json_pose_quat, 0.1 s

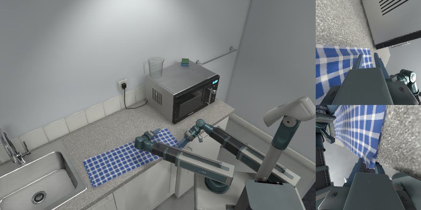R 314 414 909, -50 63 -59, 37 -46 -81, 36. L 409 576 961, 84 -39 -37, 17 -46 87, 34. Camera -704 448 2107, 78 9 -62, 12 -99 0
{"right": {"position": [0.314, 0.414, 0.909], "rotation": [0.427, -0.841, -0.296, 0.150], "gripper": 0.036}, "left": {"position": [0.409, 0.576, 0.961], "rotation": [0.413, 0.766, 0.315, 0.378], "gripper": 0.034}}

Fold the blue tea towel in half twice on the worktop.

{"right": {"position": [0.315, 0.413, 0.911], "rotation": [0.429, -0.840, -0.294, 0.153], "gripper": 0.026}, "left": {"rotation": [0.412, 0.767, 0.317, 0.377], "gripper": 0.037}}
